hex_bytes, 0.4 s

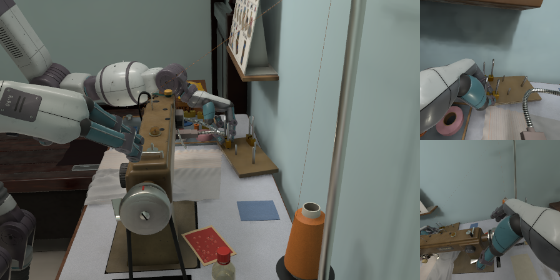R -185 241 537, 14 71 69, 98 0 -20, 119, tips 21 -14 152, 30 130 154, 6 130 155. L 40 501 1123, 24 81 -53, -92 3 -38, 0, tips 22 -43 153, 24 -71 155, 9 -56 79. Base. Camera 547, -1 41 91, 100 2 0

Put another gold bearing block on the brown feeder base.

8008008008008008000008008008008008008008008008007E9800824800800800FFF7F38308117F27D181C800800800800800800
